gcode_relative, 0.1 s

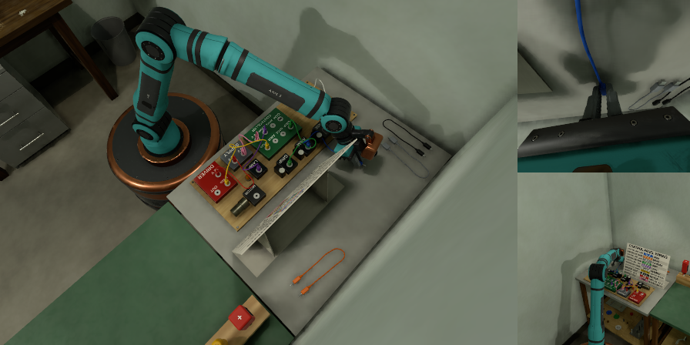R 781 527 15, 45 23 -86, -44 90 0, 11. Camera 1059 23 1019, -39 18 -90, 55 84 -7

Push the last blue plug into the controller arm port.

G91 G1 X-1.2 Y1.8 Z10.2 A0.0 B0.0 C-0.5 S0.1
